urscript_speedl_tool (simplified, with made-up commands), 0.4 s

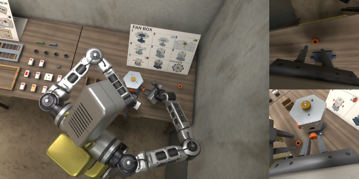R 116 1254 417, -51 76 41, 63 0 78, 24. L 41 1286 355, 15 96 23, -84 0 54, 42. Base. Camera 1353, 4 95 32, 100 -4 0

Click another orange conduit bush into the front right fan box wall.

right: speedl(in_tool([0.025, -0.001, 0.037, 0.00, 0.00, 0.00]), a=5)
right: rq_move(254)
left: speedl(in_tool([0.009, 0.001, 0.045, -0.01, -0.21, 0.00]), a=5)
left: rq_move(157)
set_base([0.000, 0.000, 0.000])
